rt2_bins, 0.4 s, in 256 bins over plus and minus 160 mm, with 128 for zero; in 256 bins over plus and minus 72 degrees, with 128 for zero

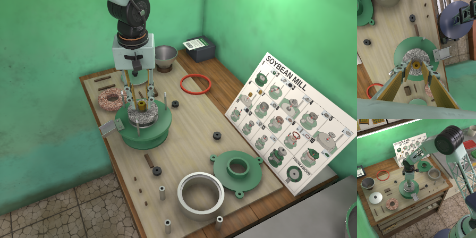R 669 252 170, 0 0 -100, -92 39 0, 39. Base. Camera 463 -462 835, 31 62 -72, 90 -44 0

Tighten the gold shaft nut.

0 128 128 128 128 128 190 199 128 128 128
